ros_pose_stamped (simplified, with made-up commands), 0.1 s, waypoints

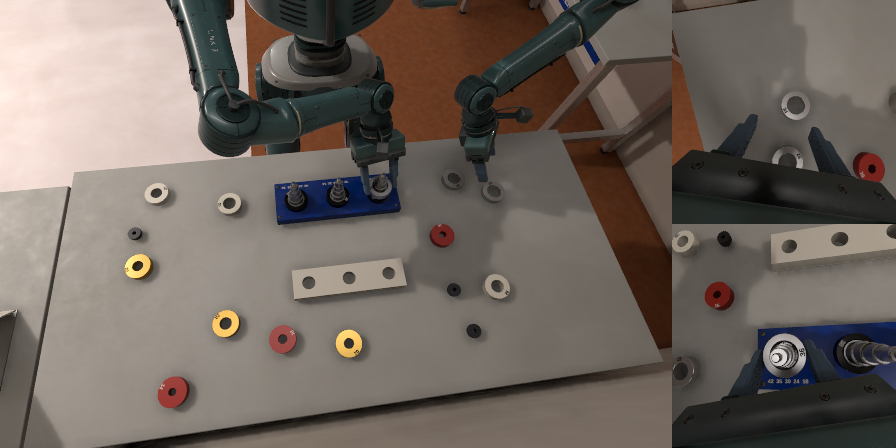R 339 100 67, 49 10 -87, 17 -98 -2, 55. L 316 364 78, 25 43 -87, 87 -50 1, 71. Base. Camera 729 -79 787, -39 8 -92, 13 99 3
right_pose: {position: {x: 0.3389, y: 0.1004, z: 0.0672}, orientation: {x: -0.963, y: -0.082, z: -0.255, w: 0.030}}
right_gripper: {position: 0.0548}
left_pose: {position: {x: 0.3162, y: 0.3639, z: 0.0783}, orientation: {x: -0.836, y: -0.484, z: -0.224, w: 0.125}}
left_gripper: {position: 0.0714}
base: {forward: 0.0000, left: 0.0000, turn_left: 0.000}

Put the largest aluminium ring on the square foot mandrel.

right_pose: {position: {x: 0.3389, y: 0.1004, z: 0.0575}, orientation: {x: -0.963, y: -0.083, z: -0.255, w: 0.027}}
right_gripper: {position: 0.0441}
left_pose: {position: {x: 0.3163, y: 0.3633, z: 0.0784}, orientation: {x: -0.836, y: -0.484, z: -0.224, w: 0.125}}
base: {forward: 0.0004, left: 0.0002, turn_left: 0.000}
